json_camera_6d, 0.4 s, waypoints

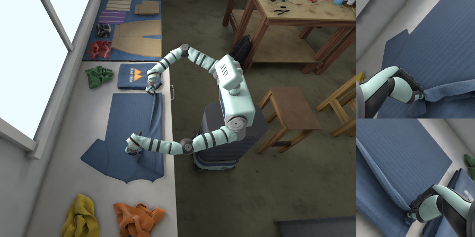R -192 -191 1411, 40 46 79, -91 26 31, 0, tips 13 29 105, 18 40 105, 4 42 106. L -274 220 1145, 30 48 82, 95 -21 -22, 0, tips 11 -30 105, 18 -38 104, 3 -39 105. Base. Camera 1932, 6 -53 -85
{"right": {"position": [-0.192, -0.191, 1.411], "rotation": [0.066, 0.848, -0.527, -0.914, 0.263, 0.309], "gripper": 0.000, "thumb": [0.013, 0.029, 0.105], "index": [0.018, 0.040, 0.105], "middle": [0.004, 0.042, 0.106]}, "left": {"position": [-0.274, 0.220, 1.145], "rotation": [-0.067, -0.848, 0.526, 0.951, -0.213, -0.223], "gripper": 0.000, "thumb": [0.011, -0.030, 0.105], "index": [0.018, -0.038, 0.104], "middle": [0.003, -0.039, 0.105]}, "base": [0.000, 0.000, 0.000]}

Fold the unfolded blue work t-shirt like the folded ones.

{"right": {"position": [-0.197, -0.190, 1.413], "rotation": [0.067, 0.847, -0.528, -0.935, 0.238, 0.264], "gripper": 0.000, "thumb": [0.017, 0.066, 0.084], "index": [0.014, 0.017, 0.090], "middle": [0.004, 0.028, 0.098]}, "left": {"position": [-0.279, 0.222, 1.148], "rotation": [-0.067, -0.847, 0.527, 0.957, -0.204, -0.206], "gripper": 0.000, "thumb": [0.018, -0.066, 0.084], "index": [0.014, -0.015, 0.090], "middle": [0.005, -0.027, 0.098]}, "base": [0.000, 0.000, 0.000]}
